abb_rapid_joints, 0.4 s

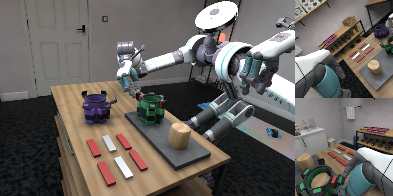R joints 103 11 -54 91 74 -71 37, 725 256 129, -38 43 -82, 75 66 0, 11, tips 22 35 153, 23 79 155, 8 56 79. L joints 28 76 59 105 84 -105 4, 498 671 304, 0 0 -100, -100 0 0, 19, tips 22 -31 154, 22 -86 155, 8 -54 93. Torso joints 280. Camera 980 1054 463, -34 -86 -39, -94 33 10
T_ROB_R: MoveAbsJ [102.6,10.9,-53.8,91.0,74.5,-71.1,37.4], vmax, fine, tool0;
T_ROB_R: g_MoveTo 11.4;
T_ROB_R: Set_thumb [21.9,35.3,153.1];
T_ROB_R: Set_index [23.3,78.6,154.8];
T_ROB_R: Set_middle [8.5,55.5,79.3];
T_ROB_L: MoveAbsJ [28.2,76.1,58.7,105.4,83.7,-104.8,3.7], vmax, fine, tool0;
T_ROB_L: g_MoveTo 18.8;
T_ROB_L: Set_thumb [21.6,-30.6,153.5];
T_ROB_L: Set_index [22.4,-85.7,155.0];
T_ROB_L: Set_middle [8.2,-54.0,92.9];
Set_torso [280.1];

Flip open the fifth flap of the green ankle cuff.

T_ROB_R: MoveAbsJ [101.7,11.4,-53.9,90.8,74.3,-70.6,36.3], vmax, fine, tool0;
T_ROB_R: g_MoveTo 0.0;
T_ROB_R: Set_thumb [22.6,43.5,151.3];
T_ROB_R: Set_index [25.2,69.3,152.3];
T_ROB_R: Set_middle [8.5,55.6,79.1];
T_ROB_L: g_MoveTo 19.0;
T_ROB_L: Set_thumb [21.7,-30.3,153.6];
T_ROB_L: Set_index [22.2,-85.5,155.0];
T_ROB_L: Set_middle [8.1,-54.1,93.3];
